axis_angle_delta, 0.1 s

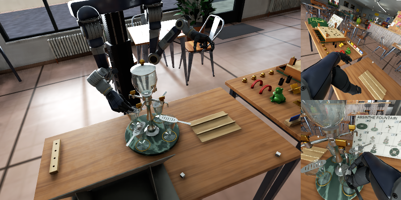R 462 -218 161, 17 57 -80, 96 -27 1, 5, tips 15 32 125, 16 58 126, 7 45 64, -10 42 57, -22 41 52. L 431 325 313, 67 -46 -58, -57 -82 0, 85, tips 15 4 124, 24 -96 126, 7 -96 125, -10 -40 66, -21 -39 59. Base. Camera 1172 -470 765, -70 37 -61, 53 84 -10

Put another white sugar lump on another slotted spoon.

right position: 0.0 0.0 0.0; gripper: 0.3; thumb: 0.0 -0.1 0.0; index: 0.0 0.0 0.0; middle: 0.0 0.0 0.0; ring: 0.0 0.0 0.0; little: 0.0 0.0 0.0
left gripper: 8.4; thumb: 0.0 -0.1 0.0; index: 0.0 0.0 0.0; middle: 0.0 0.0 0.0; ring: 0.0 0.0 0.0; little: 0.0 0.0 -0.1
base: 0.0 0.0 0.0
